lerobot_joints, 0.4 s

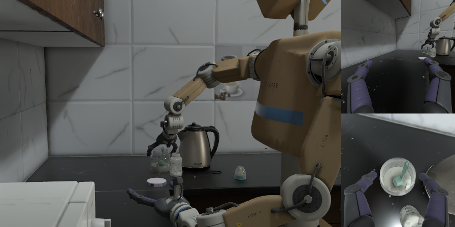R joints 82 65 -124 80 -49 -40 -89, 364 -689 84, 19 -66 -72, -96 -28 0, 98, tips 0 -58 146, 0 58 147. L joints 16 8 -20 60 -51 29 85, 431 4 142, 42 -90 14, -91 -42 0, 118, tips 0 67 146, 0 -67 146. Torso joints 676. Camera 473 1042 485, -9 -99 -12, -100 9 0
{"right_j1.pos": 82.4, "right_j2.pos": 65.3, "right_j3.pos": -123.9, "right_j4.pos": 79.8, "right_j5.pos": -49.5, "right_j6.pos": -40.3, "right_j7.pos": -89.0, "right_grip.pos": 78, "right_thumb_x.pos": 0.0, "right_thumb_y.pos": -57.5, "right_thumb_z.pos": 145.8, "right_index_x.pos": 0.0, "right_index_y.pos": 57.6, "right_index_z.pos": 146.8, "left_j1.pos": 16.1, "left_j2.pos": 8.4, "left_j3.pos": -19.8, "left_j4.pos": 60.5, "left_j5.pos": -51.4, "left_j6.pos": 28.9, "left_j7.pos": 85.1, "left_grip.pos": 94, "left_thumb_x.pos": 0.0, "left_thumb_y.pos": 67.2, "left_thumb_z.pos": 146.0, "left_index_x.pos": 0.0, "left_index_y.pos": -67.4, "left_index_z.pos": 146.4, "t1.pos": 675.9}

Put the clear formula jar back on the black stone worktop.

{"right_j1.pos": 89.5, "right_j2.pos": 68.1, "right_j3.pos": -119.3, "right_j4.pos": 92.2, "right_j5.pos": -67.4, "right_j6.pos": -44.7, "right_j7.pos": -79.0, "right_grip.pos": 78, "right_thumb_x.pos": 0.0, "right_thumb_y.pos": -57.0, "right_thumb_z.pos": 145.9, "right_index_x.pos": 0.0, "right_index_y.pos": 57.2, "right_index_z.pos": 146.8, "left_j1.pos": 16.1, "left_j2.pos": 8.4, "left_j3.pos": -19.8, "left_j4.pos": 60.4, "left_j5.pos": -51.4, "left_j6.pos": 28.9, "left_j7.pos": 85.1, "left_grip.pos": 94, "left_thumb_x.pos": 0.0, "left_thumb_y.pos": 67.3, "left_thumb_z.pos": 146.0, "left_index_x.pos": 0.0, "left_index_y.pos": -67.9, "left_index_z.pos": 146.7, "t1.pos": 675.9}
